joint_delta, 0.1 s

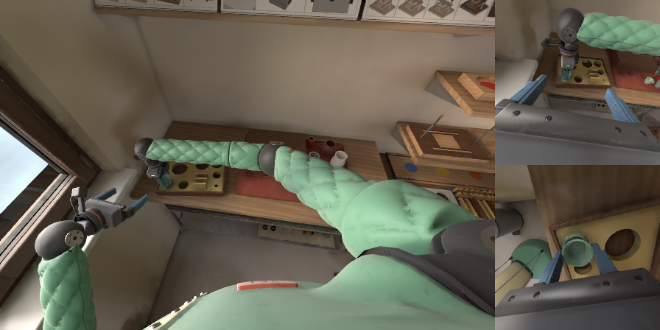R joints 55 0 -81 70 53 -86 -7, 729 249 83, 1 -1 -100, 97 -24 1, 55. L joints -20 12 15 141 42 -67 -23, 532 297 286, 78 -37 -50, -43 -90 0, 110. Torso joints 914. Base. Head -13 52. Camera 134 -12 866, 59 -14 -79, -22 -97 0

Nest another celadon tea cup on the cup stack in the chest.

R497499499495497504498496 B500500500 E501500
